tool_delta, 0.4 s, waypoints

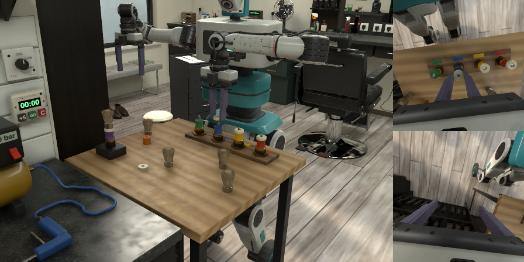R -295 362 1635, 0 100 0, 80 0 -61, 128. L 77 432 1229, 0 100 0, 76 0 -66, 31. Base. Camera 542, 0 37 93, 100 0 0

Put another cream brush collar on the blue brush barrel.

R500500500 L501501505500500500469
